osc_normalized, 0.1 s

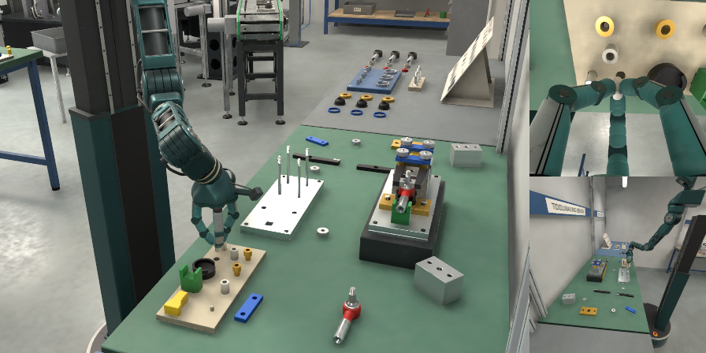R 463 -160 63, 0 0 -100, -9 -100 0, 6, tips 0 -12 152, 10 6 152, -10 6 152. Base. Camera 1246 -845 699, -62 66 -43, 74 68 -2

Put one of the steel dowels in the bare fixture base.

[0.003, 0.120, 0.051, -0.005, -0.007, 0.050, 1.00, 0.000, 0.000, 0.000, 0.000, 0.000, 0.000, 0.000, 0.000, 0.000, 0.000, 0.000, 0.000]
